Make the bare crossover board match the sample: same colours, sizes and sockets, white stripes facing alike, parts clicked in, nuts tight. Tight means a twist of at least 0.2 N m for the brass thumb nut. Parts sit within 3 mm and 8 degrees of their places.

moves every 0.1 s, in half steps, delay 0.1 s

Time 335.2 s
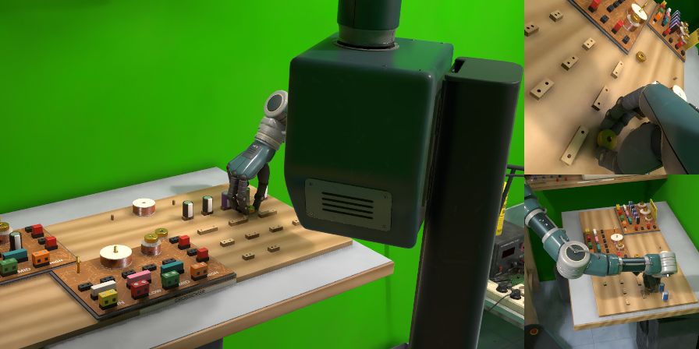C521 R499668641500600500425500434020t516529624i524564625m507565625r490542558l479541553e565601599

Rt501505499i499499500m499496499r500500501
hold
hold
hold
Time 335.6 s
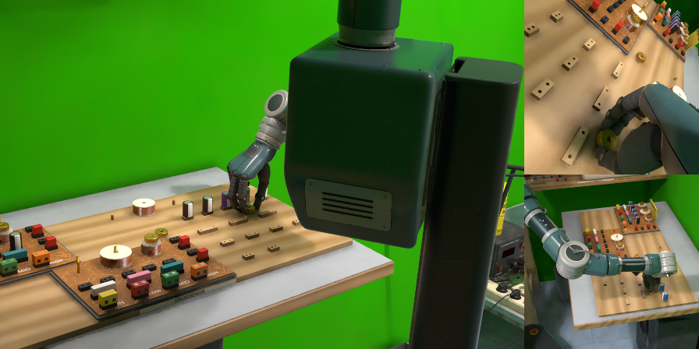C521 R499668641500600500425500434020t516529624i523564626m506564625r490542558l479541553e566601599

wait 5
R501496496
hold
hold
Rt499505499
hold
hold
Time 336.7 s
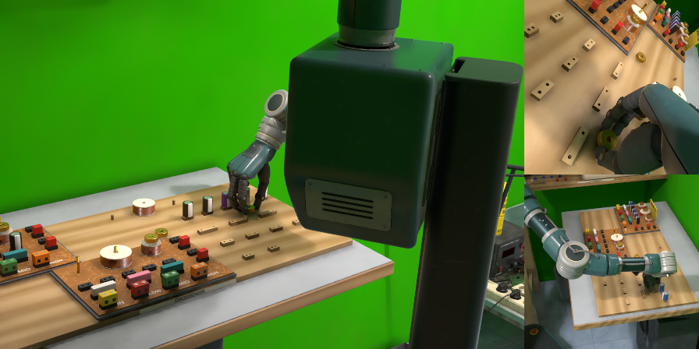C521 R499668641500600500425500434020t516529624i523564626m506564625r490542559l479541553e566601599

R501488496
R501474496
R498452493500496500500
R492438485500492500500e509468511
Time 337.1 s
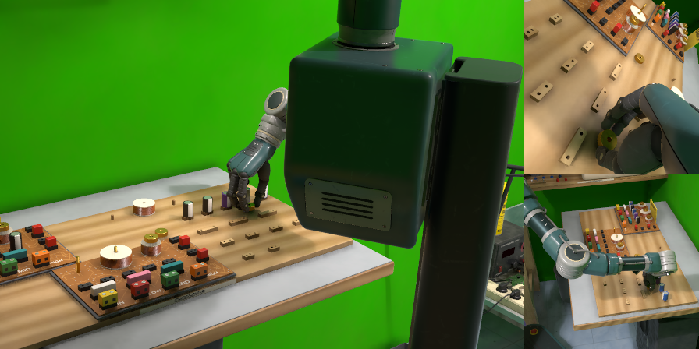C521 R499666641500600500425500434020t516529624i523564626m506564625r490542559l479541553e567600599

R471436461500480500500e498472512
R445448436500468500500e478490510
R425472415500458500500
R415490405500452500500
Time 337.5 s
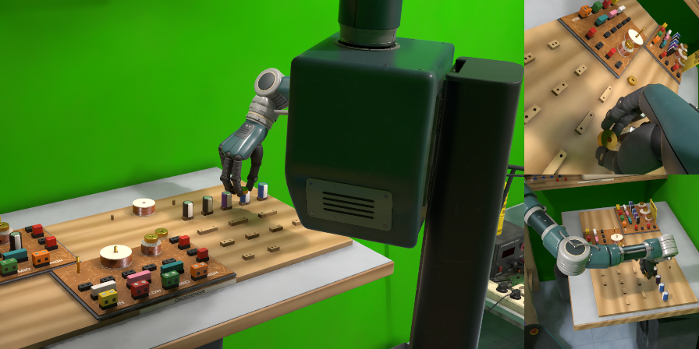C521 R494654634500600501434500425020t516529624i523564626m506564625r490542559l479541553e567595601

R409500397498446499500
R408498396498442499500t499507498i500498499r500501499
R410498395499440502500t499508498m500495498r500501498l500501499
R412496396499440502500
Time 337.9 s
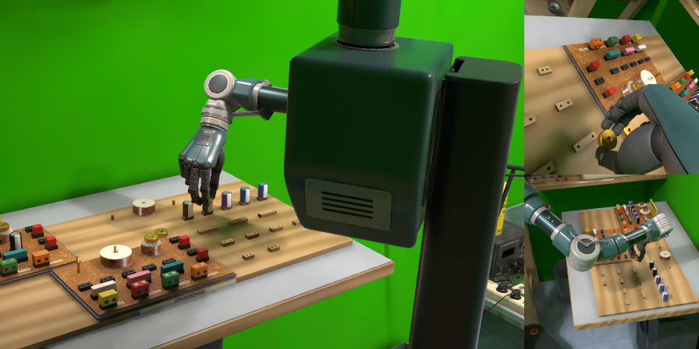C521 R475653615501600500466500406020t516529624i523564625m506564625r490542559l479541553e551603601

R413496398500442500500i500498500r500501498l500501499
R412498402500446500500t500508498e385506479
R411500404500450500500e390486483
R415500405500454500500e392482475
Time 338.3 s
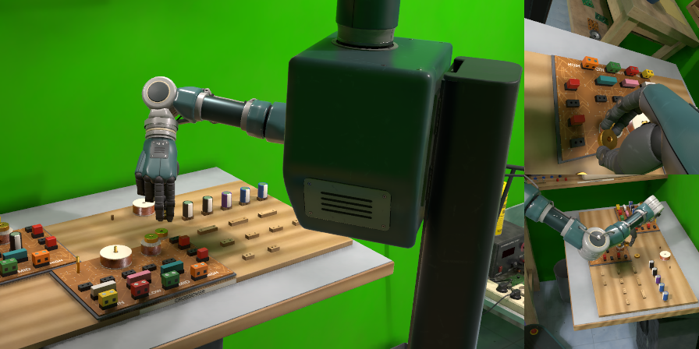C521 R457653594500600500507500400019t515530624i523564625m506564625r490543556l478542552e528608596

R427500415499464502500e406484473
R441502428499474502500e425486473
R464510455500486500500
R481516473
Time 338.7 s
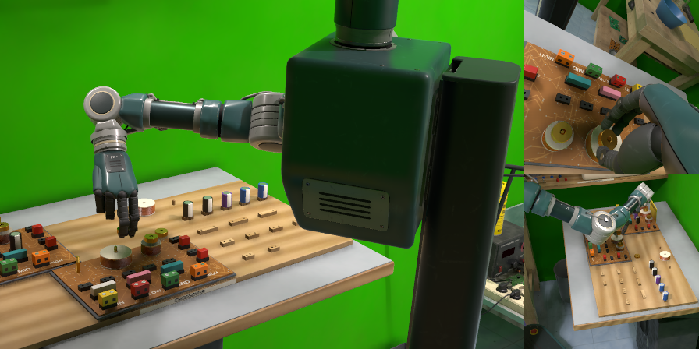C521 R441654577500600500533500406019t515530624i524564626m506564625r490543556l478542551e509605592

R495512488
R500504494499500502500
hold
hold
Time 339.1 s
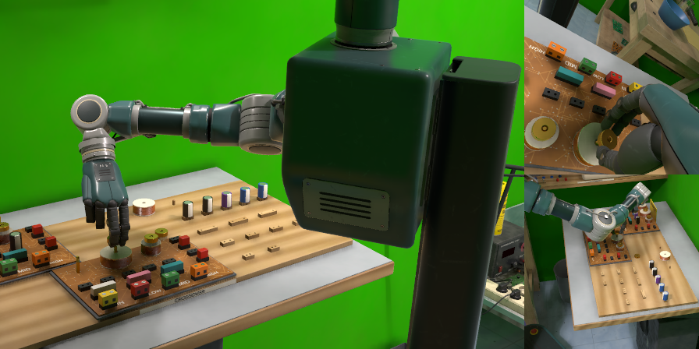C521 R438656574500600500536500407019t515530624i524564626m506564625r490543556l478542551e506605589

hold
hold
hold
R503500499
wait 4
Re496488505
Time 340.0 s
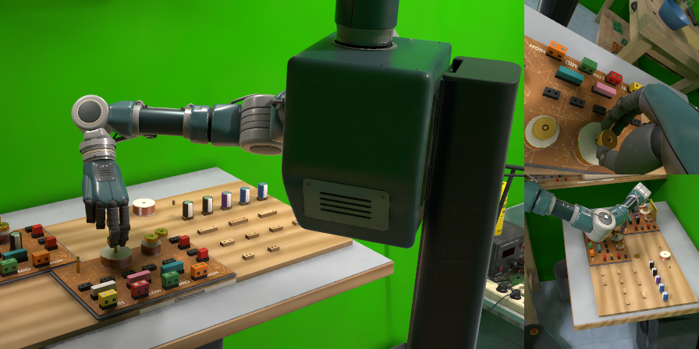C521 R438656574500600500536500407019t515530624i524564626m506564625r490543556l478542551e506605589

hold
R501498498
hold
hold
R503504497502500501500
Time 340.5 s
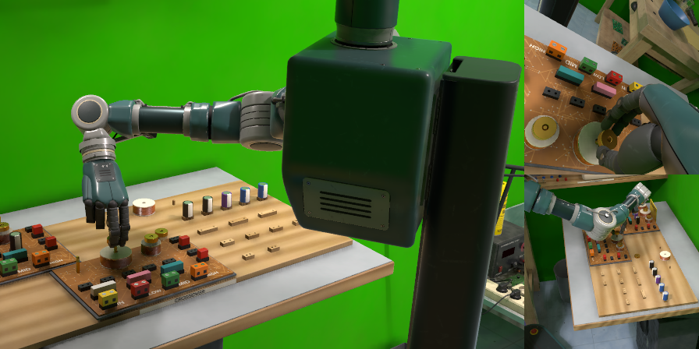C521 R438656574500600500536500407019t515530624i524564626m506564625r490543556l478542551e506604590

R505508497
R505508497
R504506495
R502506494
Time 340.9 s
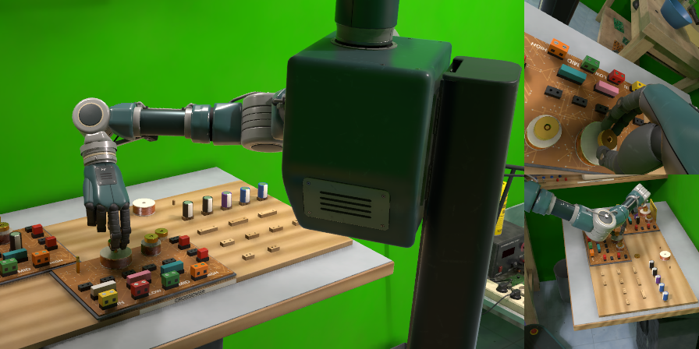C521 R439658574500600500536501407019t515530624i524564626m506564625r490543556l478542551e506605590

R501508496
Rt500507498
Rt501508498i500498499m500494498
hold
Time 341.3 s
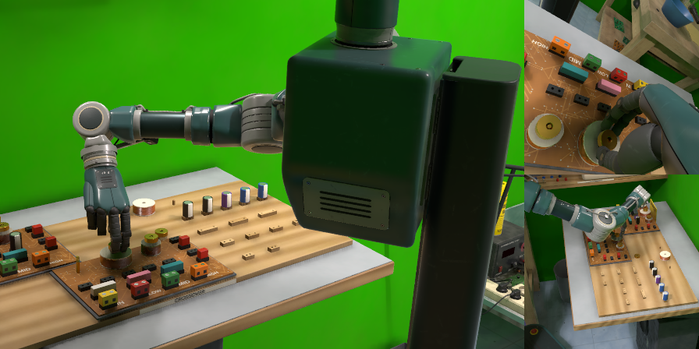C521 R439659574500600500536501407019t515529624i523563625m506564625r490543556l478542551e506605590

Rt500506499m500497500
Rt500508498m500496499r500499501
R502500494500506500500t500512497i499497499m500494498
R500502494500514500500t500510497i499498500m500495498r500500499
R499502496500526500500t500511497r500501499
R499502496500540500500t500513496m500495498
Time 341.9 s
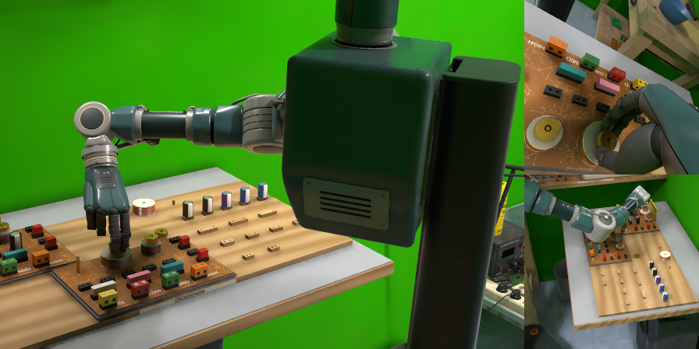C521 R439659574500600500532500405019t516528624i523562625m506563625r490542557l478542552e507606590

R499502496500558500500t500514496i500497499m500494498l500500499e550506521
R502502494500576500500
R502500494499594502500m500495498
R502500494499608502500t502513497
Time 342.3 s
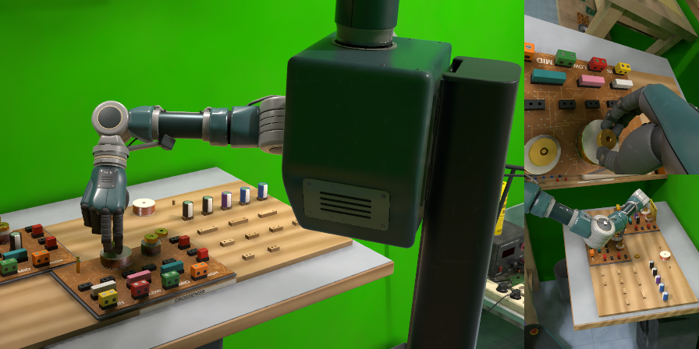C521 R438660574500600501494501400018t515529624i524563625m506562625r490543556l478542551e516607594

R502500494499612502500
R502502494499612502500e585508509
R500502494499610502500e573538484
R501502492499608502500e557578447
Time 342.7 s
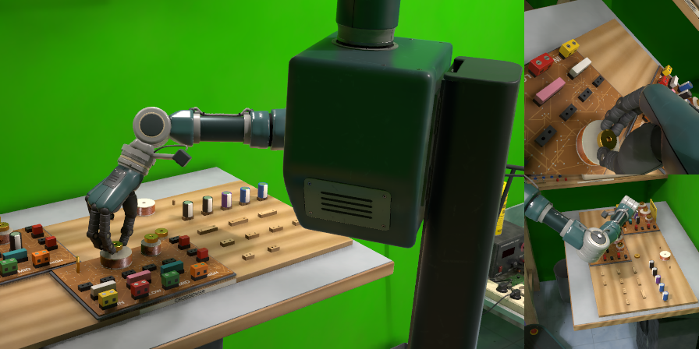C521 R438660574500600501427501432018t514529624i524562625m506563625r490543556l478542551e535609597

R500502494499612502500t504513496e538598422
R501502496500616500500e517592415
R501502496500616500500
R501502496502616501500
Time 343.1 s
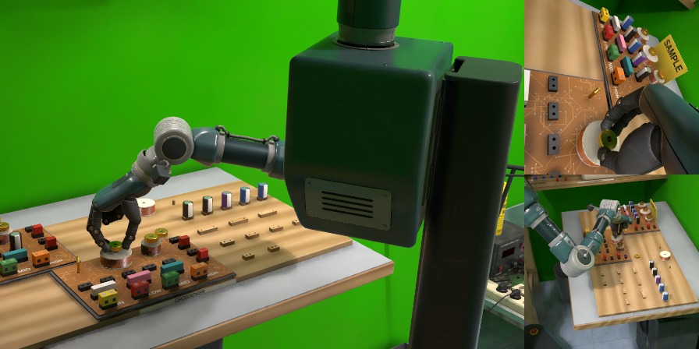C521 R438660573500600500400500503018t514530624i524563625m506564625r490543556l478542551e543625584

R501500496502616501500
R501500498502616501500t504513496i499496499
R501500498502598501500
R501500496503576499500
